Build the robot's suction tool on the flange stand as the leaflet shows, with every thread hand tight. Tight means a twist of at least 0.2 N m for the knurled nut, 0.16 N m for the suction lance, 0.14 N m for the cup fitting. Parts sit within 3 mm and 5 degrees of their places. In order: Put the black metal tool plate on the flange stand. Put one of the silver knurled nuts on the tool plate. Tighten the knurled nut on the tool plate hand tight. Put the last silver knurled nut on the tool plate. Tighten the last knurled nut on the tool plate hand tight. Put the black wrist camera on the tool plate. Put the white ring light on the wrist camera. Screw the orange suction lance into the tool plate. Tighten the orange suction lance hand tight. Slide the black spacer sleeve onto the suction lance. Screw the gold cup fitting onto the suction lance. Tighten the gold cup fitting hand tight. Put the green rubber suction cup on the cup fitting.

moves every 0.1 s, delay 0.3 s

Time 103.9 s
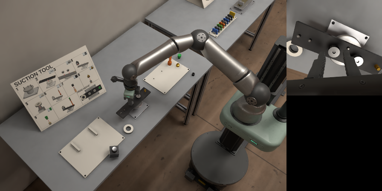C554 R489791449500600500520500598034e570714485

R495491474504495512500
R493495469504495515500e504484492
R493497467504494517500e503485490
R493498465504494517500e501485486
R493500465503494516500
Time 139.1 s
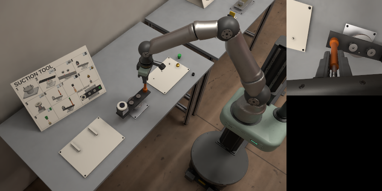C554 R508775471500600500457500410014e589678462

R499500501500555500500
R499500501500555500500e497500489
R500500501500555500500
R500500501500555500500
R500500501500555500500
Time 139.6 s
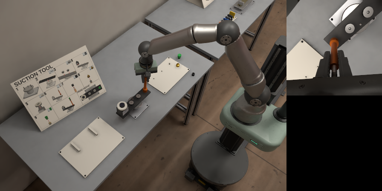C554 R508775471500600500400500491014e587677454

R500500500500554500500e497500489
R500500500500554500500
R500500500500555500500
R500500500500551500500
R500499500500531500500
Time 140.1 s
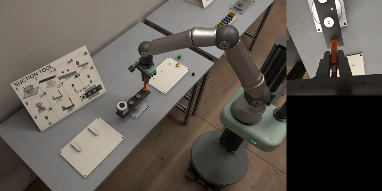C554 R507775471500600500442500581014e585677448

R500499500500511500500
hold
hold
hold
hold
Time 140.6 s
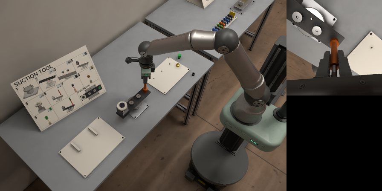C554 R507775471500600500498500600014e584677443

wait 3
R500498500500477500510e503499508
R500499500500454500507
R501500501500446500500
R500500500500445500500
R500500500500445500500e504499515
R500500500500445500500
R500500500500446500500
